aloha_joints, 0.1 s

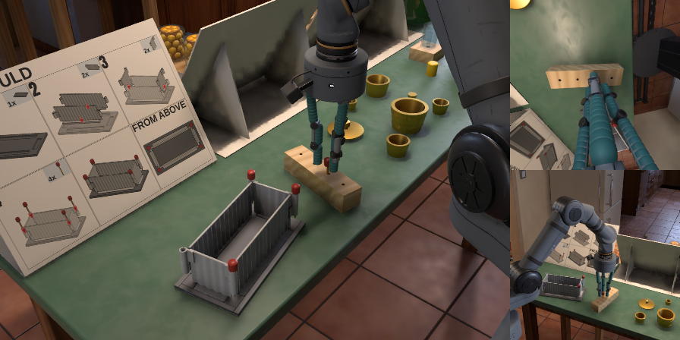R joints 25 4 35 101 -14 51 21, 539 -246 74, 0 0 -100, -88 -47 0, 24. Torso joints 722. Base. Camera 106 425 614, 55 -60 -58, -75 -66 -2
[0.431, 0.062, 0.618, 1.761, -0.236, 0.889, 0.361, 0.19, 0.722, 0.000, 0.000, 0.000]

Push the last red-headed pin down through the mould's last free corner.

[0.430, 0.062, 0.618, 1.761, -0.237, 0.888, 0.362, 0.00, 0.722, 0.000, 0.000, 0.000]
